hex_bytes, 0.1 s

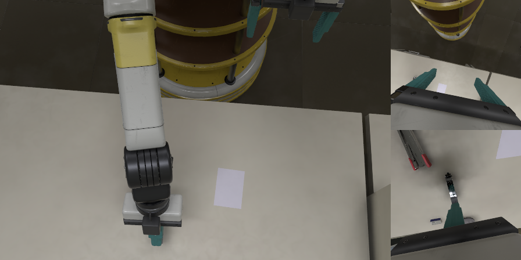R -81 859 31, -2 91 -42, 100 0 -4, 0. L 164 610 388, 0 100 0, 100 0 -8, 110. Camera 915, 0 95 31, 100 0 0

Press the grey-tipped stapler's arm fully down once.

80B7FB815800800800FFF800800800800800800000
